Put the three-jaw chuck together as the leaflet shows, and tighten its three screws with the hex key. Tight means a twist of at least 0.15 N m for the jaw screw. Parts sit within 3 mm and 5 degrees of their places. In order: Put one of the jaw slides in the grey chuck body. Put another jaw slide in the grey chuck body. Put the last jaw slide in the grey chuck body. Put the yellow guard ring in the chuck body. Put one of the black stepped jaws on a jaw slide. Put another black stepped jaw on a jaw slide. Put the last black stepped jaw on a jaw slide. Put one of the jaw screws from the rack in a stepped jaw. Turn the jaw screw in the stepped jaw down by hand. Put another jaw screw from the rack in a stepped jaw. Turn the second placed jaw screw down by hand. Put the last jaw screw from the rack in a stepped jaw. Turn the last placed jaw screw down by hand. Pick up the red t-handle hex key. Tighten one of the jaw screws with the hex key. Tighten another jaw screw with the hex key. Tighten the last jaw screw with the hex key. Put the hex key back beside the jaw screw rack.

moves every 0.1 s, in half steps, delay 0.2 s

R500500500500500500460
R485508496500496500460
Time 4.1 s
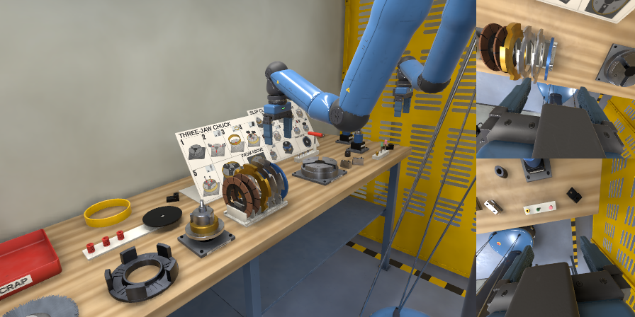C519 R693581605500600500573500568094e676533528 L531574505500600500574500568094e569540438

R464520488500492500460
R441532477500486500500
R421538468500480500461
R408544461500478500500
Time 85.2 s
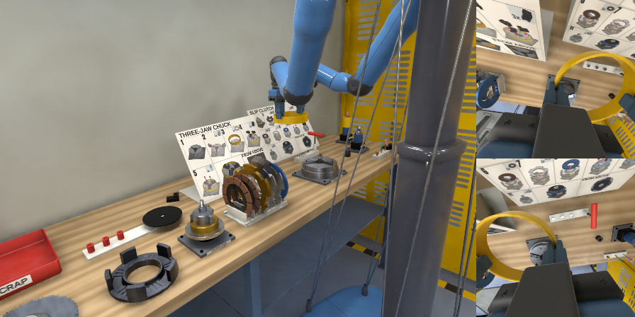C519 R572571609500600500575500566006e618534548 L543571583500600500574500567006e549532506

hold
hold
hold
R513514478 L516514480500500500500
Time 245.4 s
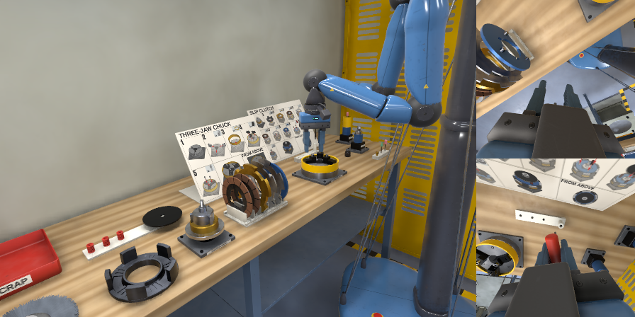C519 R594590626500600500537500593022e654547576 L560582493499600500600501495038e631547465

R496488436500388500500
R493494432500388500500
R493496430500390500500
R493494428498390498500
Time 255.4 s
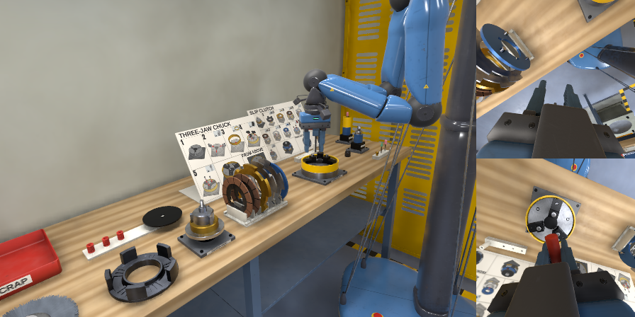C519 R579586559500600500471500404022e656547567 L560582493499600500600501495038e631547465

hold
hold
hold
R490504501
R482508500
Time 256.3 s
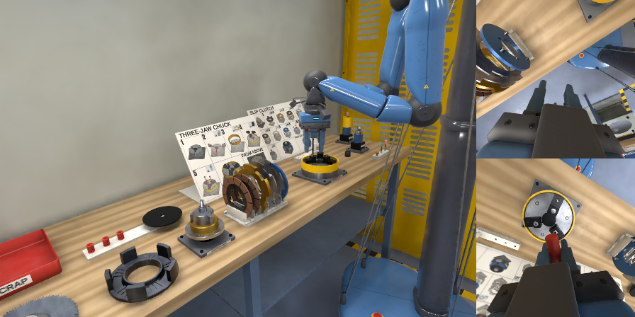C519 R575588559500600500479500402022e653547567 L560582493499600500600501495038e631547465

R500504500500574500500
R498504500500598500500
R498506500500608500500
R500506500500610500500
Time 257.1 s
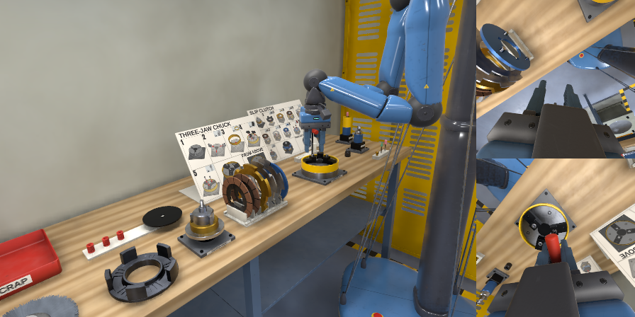C519 R574588559499600500400499491022e652547567 L560582492499600500600501495038e631547465

R500508502500594498500
R500508502500578500500
R500508502498560500500
R500508502498548500500
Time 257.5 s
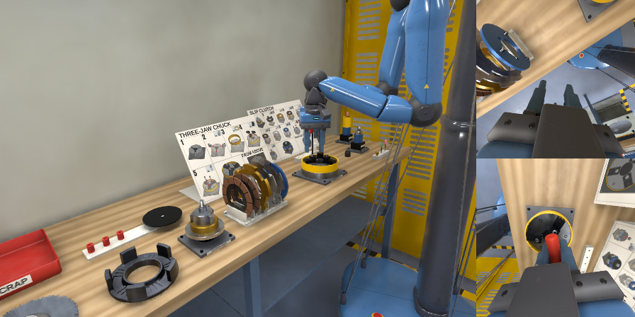C519 R574589559500600501422500562022e652547567 L560582492499600500600501495038e631547465

R500508500498542500500
R502508500500540500500
R502508500500538500500
R500508500498540500500
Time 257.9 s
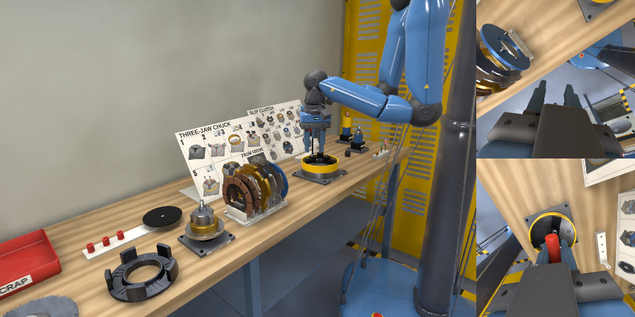C519 R574589560500600501452499588022e652547567 L560582493499600500600501495038e631547465

R502508502498540500500
R502508502500540500500
R502506502500540500500
R502506502500540500500
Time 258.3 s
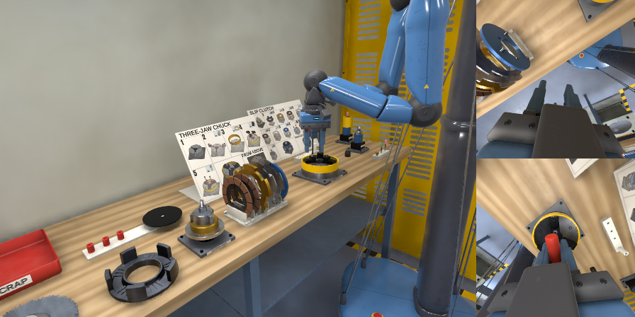C519 R574589560500600500476500597022e652547567 L560582492499600501600501495038e631547465

R502506502500538500500
R502504502500538500500
R502502502500540500500
R502498502500540500500
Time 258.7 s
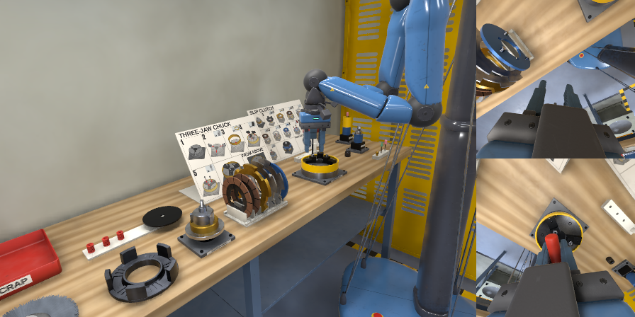C519 R574590560499600500509500600022e653547567 L560582493499600500600501495038e631547465

R502500502500538500500
R504500501502538500500
R504500499502540500500
R502500500500540498500
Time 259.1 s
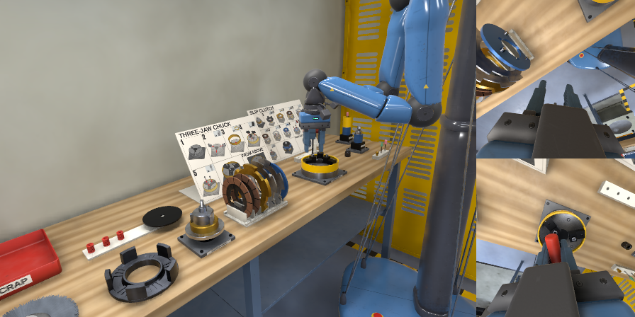C519 R575590560499600500535501594022e653547567 L560582492499600500600501495038e631547465

R500500500500484500500
hold
R500498500
hold
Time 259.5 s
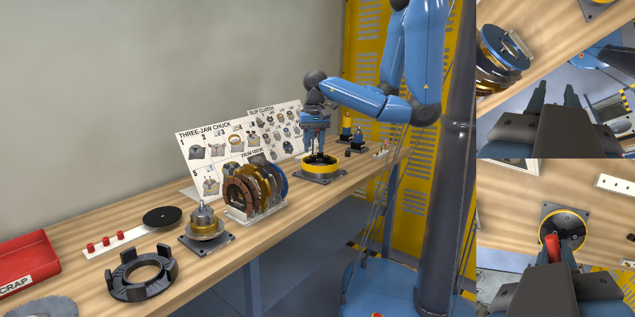C519 R575590560499600500539500592022e653547567 L560582493499600500600501495038e631547465

hold
R500498500500500498500
R502496502
R502494502500500498500
R502492500
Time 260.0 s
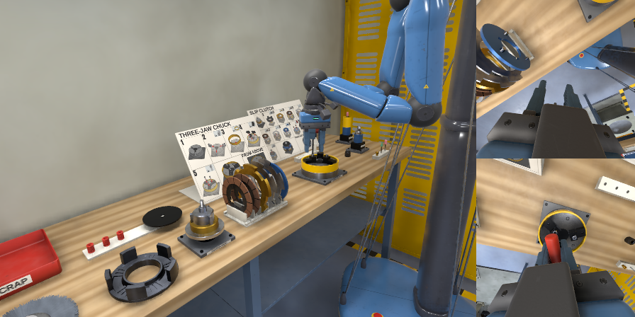C519 R575589560499600500539500592022e653547567 L560582493499600500600501495038e631547465

R502492500
hold
hold
hold
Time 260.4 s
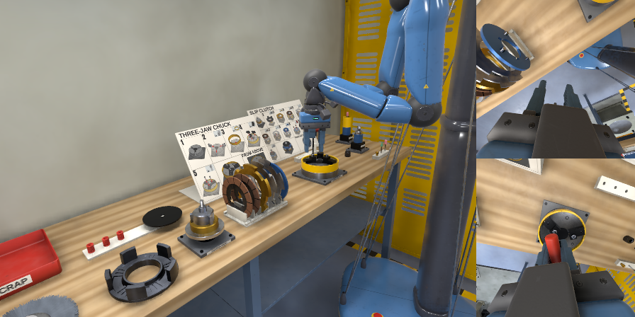C519 R575588560500600500539500592022e652547567 L560582493499600500600501495038e631547465

R500490500500496500500
R502482500500486500500
R508486497500460500500
R513496494500434500500
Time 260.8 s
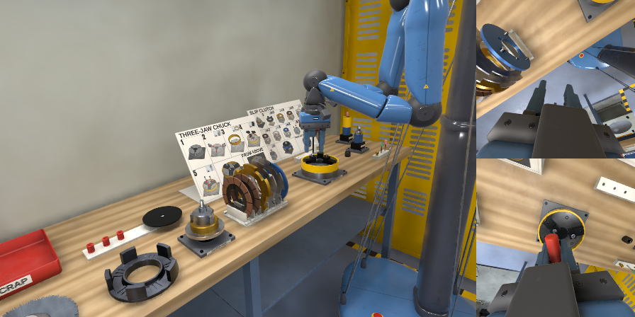C519 R575586560500600500534500594022e652547567 L560582493499600500600501495038e631547465

R517500494500410500500
R517498494500396500500
R520498495500390500500
R520500495500388500500
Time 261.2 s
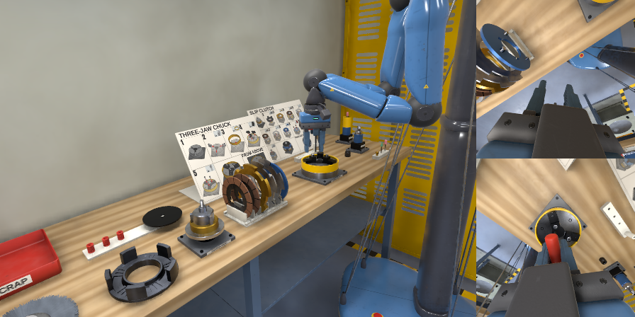C519 R578585559500600500470500596022e655547567 L560582493499600500600501495038e631547465

R519500493500388500500
R519500493500390500500
R519500493500390500500
R519500491500388500500
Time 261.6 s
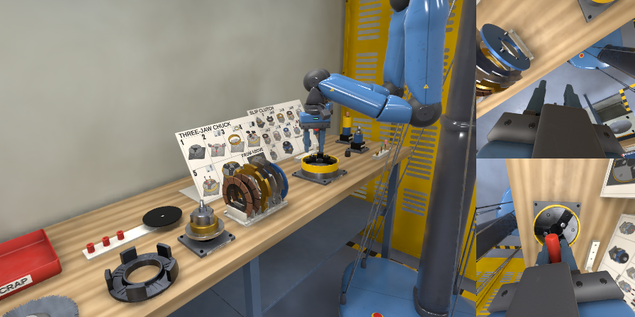C519 R582585558500600500413500550022e658547567 L560582493499600500600501495038e631547465

R521502491500388500500
R521502493500388500500
R519498493500388500500
R519498493500390500500
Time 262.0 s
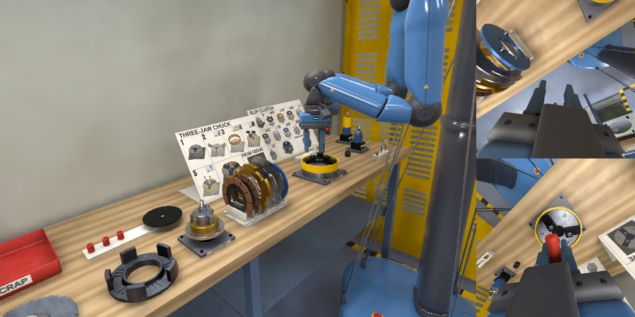C519 R587586556500600500406500467022e662548568 L560582493499600500600501495038e631547465

R517500494500400500500
R513500494500412500500
R510500497500432500500
R508500499500454500500
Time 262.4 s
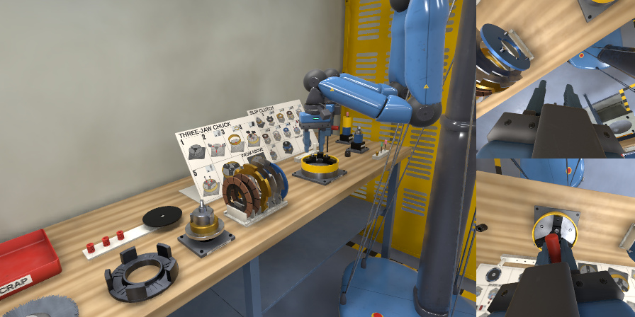C519 R590586555500600500458500409022e666548568 L560582493499600500600501495038e631547465

R504500499500476500500
hold
hold
hold
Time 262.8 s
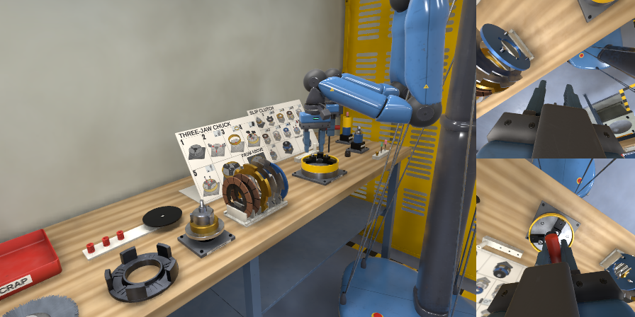C519 R592586554500600500486500401022e668548569 L560582493499600500600501495038e631547465

hold
R492504497
R483510496
R488512498500498500500
R498512498500502500500
R500508500500522500500
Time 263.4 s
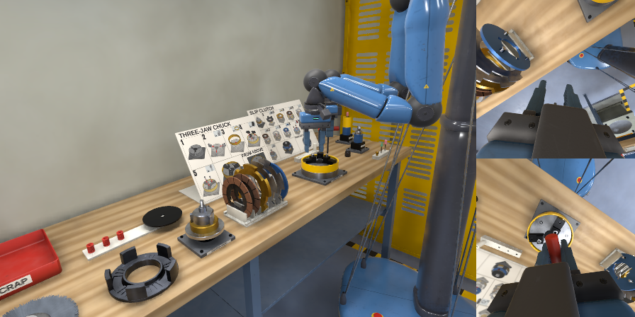C519 R590587554500600500486500401022e666548568 L560582493499600500600501495038e631547465

R500504500500546500500
R498504500500576500500
R498504500500598500500
R498504500500608500500
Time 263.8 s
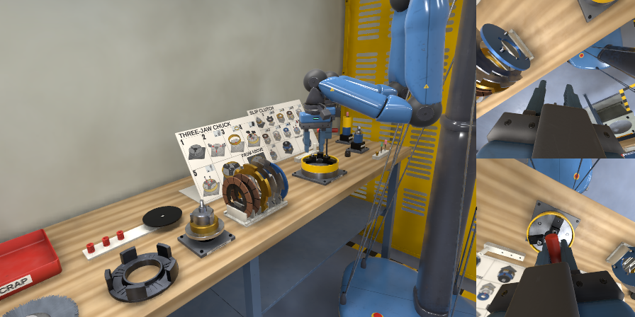C519 R589588554500600500470500405022e666548568 L560582492499600500600501495038e631547465

R498506500500612498500
R498506502498610498500
R500508502498610500500
R500508502500612500500
